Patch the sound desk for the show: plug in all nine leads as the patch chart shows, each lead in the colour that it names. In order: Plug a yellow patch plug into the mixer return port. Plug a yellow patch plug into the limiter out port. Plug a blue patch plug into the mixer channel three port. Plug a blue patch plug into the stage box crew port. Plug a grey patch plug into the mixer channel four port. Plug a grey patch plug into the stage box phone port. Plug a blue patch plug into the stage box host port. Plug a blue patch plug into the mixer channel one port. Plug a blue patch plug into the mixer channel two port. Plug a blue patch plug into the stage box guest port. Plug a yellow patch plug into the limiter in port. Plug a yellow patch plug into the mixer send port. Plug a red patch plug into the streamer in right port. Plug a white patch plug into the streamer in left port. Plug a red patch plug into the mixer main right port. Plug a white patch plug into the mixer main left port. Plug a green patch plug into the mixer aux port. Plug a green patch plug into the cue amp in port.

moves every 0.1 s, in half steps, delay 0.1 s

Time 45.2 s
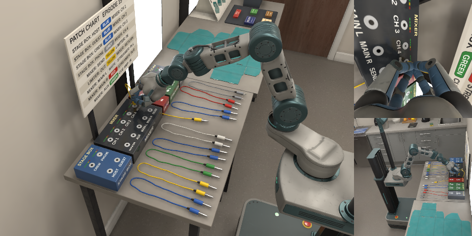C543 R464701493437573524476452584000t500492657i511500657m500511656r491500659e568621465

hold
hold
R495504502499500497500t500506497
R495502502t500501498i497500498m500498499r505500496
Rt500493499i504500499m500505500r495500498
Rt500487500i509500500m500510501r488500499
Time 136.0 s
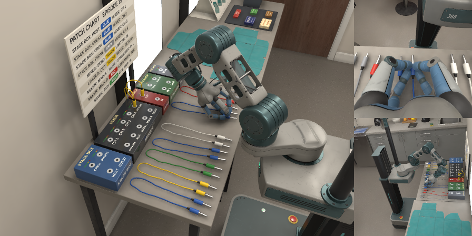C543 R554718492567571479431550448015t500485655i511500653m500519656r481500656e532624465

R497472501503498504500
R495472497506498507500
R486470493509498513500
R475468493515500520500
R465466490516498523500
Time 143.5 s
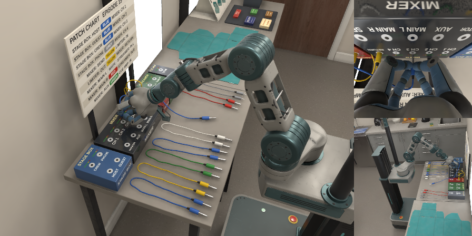C543 R456699469432569524430448451015t500485654i511500653m500519656r481500656e550610425

hold
R500500500
hold
hold
hold
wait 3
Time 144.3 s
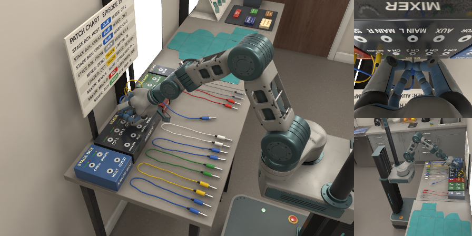C543 R456700469432569525430448451015t500485654i511500653m500519656r481500656e549610426

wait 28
R500502500
R500504500
R500506500
R500506500e502508496
R500508500
R503510499
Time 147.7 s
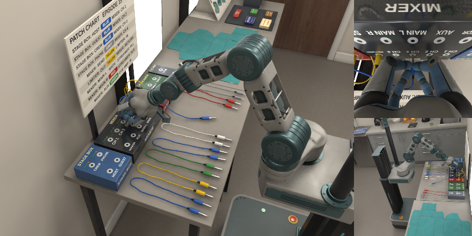C543 R456701469432569525430448451015t500485654i511500653m500519656r481500656e549611426

R499510502
R499510502
R500508500
R502510501
R500510500
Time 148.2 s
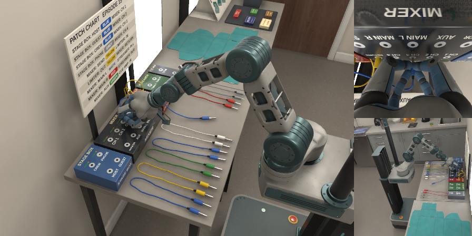C543 R456703469432569525430448451015t500485654i511500653m500519656r481500656e548612426

R500508500500502500500
R500500500500500500500
hold
hold
hold
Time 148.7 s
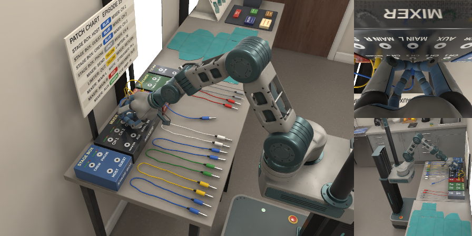C543 R456704469431568525430448451015t500485654i511500653m500519656r481500656e548612426

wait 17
R500500500t500499501i502500501m500495498r505500498
Rt500496502i506500503m500499500r501500500
R500492500t500494502i509500504m500502501r498500501
R497482501t500495502i508500503m500503501r498500501
R495478502r498500501
R494484504i503500501m500502501r498500501
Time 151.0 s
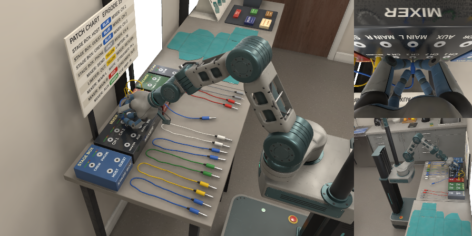C543 R456702469431569525430448451022t500480657i519500656m500521657r479500657e549611426

R495492502m500501500r499500500
hold
hold
Rt500503500i497500500m500497500r504500500
Rt500505500i495500500m500496500r505500500
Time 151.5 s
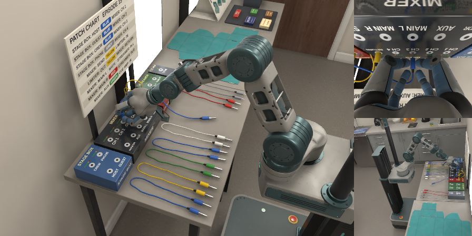C543 R455700469431568525430448451025t500479657i521500657m500522657r478500657e549611425

Rt500505500m500495500
Rt500504500i496500500m500495500r504500500
Rt500502499i497500499m500497499r503500499
Rt500507497i490500495m500490495r511500495
Rt500511494i484500491m500484491r517500491
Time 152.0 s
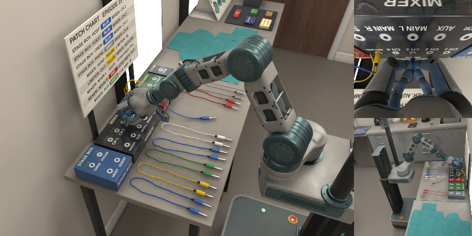C543 R455700469431568525430448451012t500485657i515500657m500516657r484500657e549611425

Ri485500492m500484492r517500491
Rt500505497i491500495m500488493r513500493
Rm500488494
hold
Rt500505497i491500495r513500493
R500506500m500487493r514500493
R500510500
R502516501t500506497i490500494r515500492
R500516500m500486492
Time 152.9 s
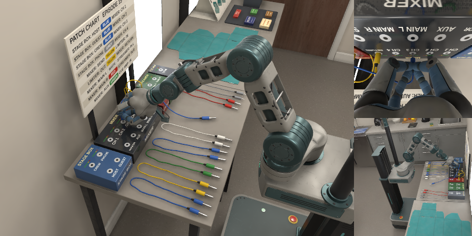C543 R455701469431568525431448450006t500489655i510500654m500514656r486500656e549611426

R500514500
R500516500
R502518501
R503520499
R501522498
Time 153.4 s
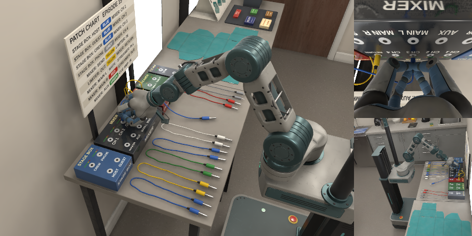C543 R455702470431567525431447450006t500490654i510500654m500514656r486500656e548612426

Ri490500494
R500518500
R502518501t500506497
R501518498
R501518498499502497500
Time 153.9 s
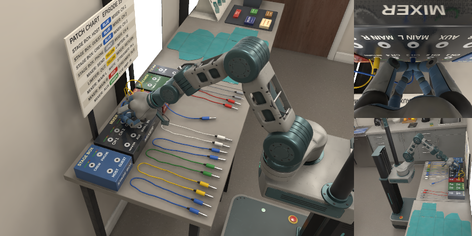C543 R455704470431568525431447450006t500490654i510500654m500514656r486500656e547613427

R501518498
R503520499
R502522501
R502524501m500485492
R503526499r516500491
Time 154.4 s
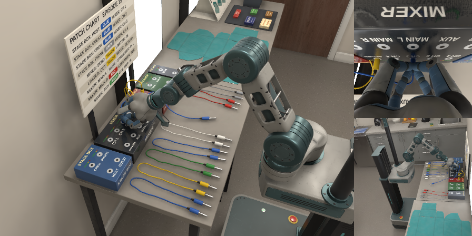C543 R455705470430567526431447451006t500490654i509500654m500515656r486500656e547613427

Ri489500494
hold
hold
R503526499
Rt500507497
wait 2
R502520501t500506497i490500495
R502514501t500505497i491500495m500486493r515500492
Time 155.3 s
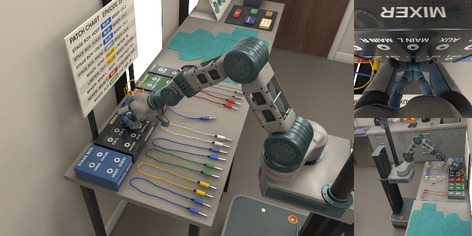C543 R455705470430567526431447450006t500490655i509500654m500515656r486500656e547613427

R502510501m500487493r514500492
R502504501i492500496r513500493
R502500501t500505498m500488494
R502496501
Rm500487493
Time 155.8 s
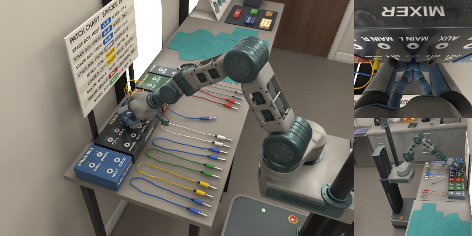C543 R455704470432568525430448451007t500489655i510500654m500515656r486500656e547613427

Rm500488494
Rt500501500i497500499m500493497r508500497
Rr507500497
Ri497500499m500494497
Rt500501499i498500499m500494497r506500497
Rt500501500i499500500m500496498r504500498
R500498500t500499500i500500501
R500496500
R500494500t500501500i499500500m500496499
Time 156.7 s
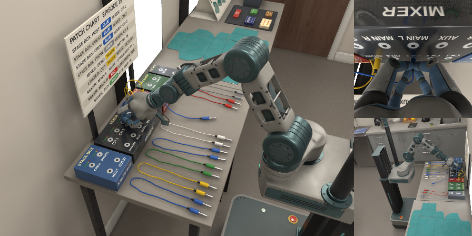C543 R455704470432569525430448451009t500488656i511500656m500516657r485500657e547612427

R500492500t500498502i504500502m500499501r500500501
Rt500498501
R502502501i503500501
hold
hold
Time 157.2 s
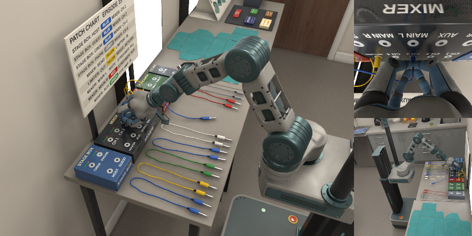C543 R455703470432568525430448451012t500486657i515500658m500516658r485500658e548612426

Rm500498499
Rr501500499
Rt500492500i508500500m500506499r492500499
R500502500t500487500i513500500m500513499r485500499
Rm500514498
Rm500508500r493500500
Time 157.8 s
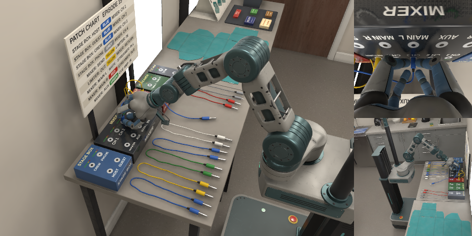C543 R455704470432568525430448451033t500474657i525500658m500526657r473500657e548612426

Rm500502500r499500500
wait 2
R501500498
R504496497
R511492496499500497500
R521484492498500495500
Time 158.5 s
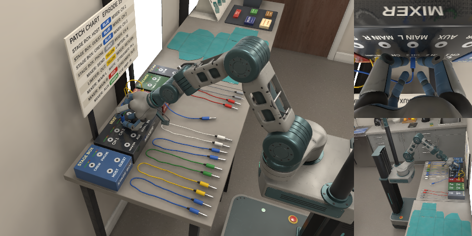C543 R456703469432569525430448451037t500473657i528500658m500528657r472500657e549611426

R540466486498500490500
R556452480495500487500
R564454477495500487500
R563466479497498483500
R552482483498498475500
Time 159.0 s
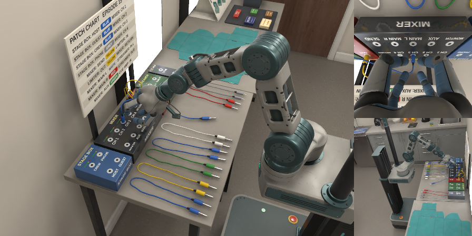C543 R469694465439576523425454452037t500472657i528500658m500528657r472500657e561604418

R544494490499498469500
R540498499500498467500
R539498505500496467500
R538498509498496466500
R538500513499496464500
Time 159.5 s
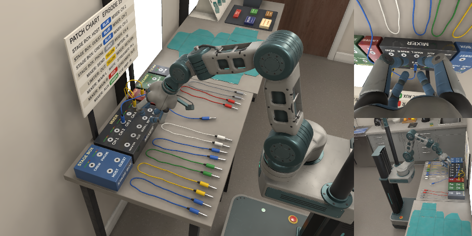C543 R481692463459588522417474450037t500472657i528500658m500528657r472500657e563602416

R539500516499496464500
R537500520498496466500
R536500521497496468500
R537502524496496467500
R539502525496494465500
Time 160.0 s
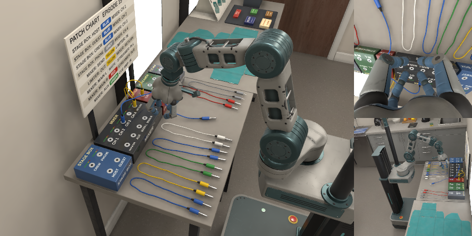C543 R492692467487597519415499447037t500472657i528500658m500528657r472500657e558603419

R539504525496494465500
R540502523496496467500
R543504522494496466500
R544508523494494466500
R543512522493492468500
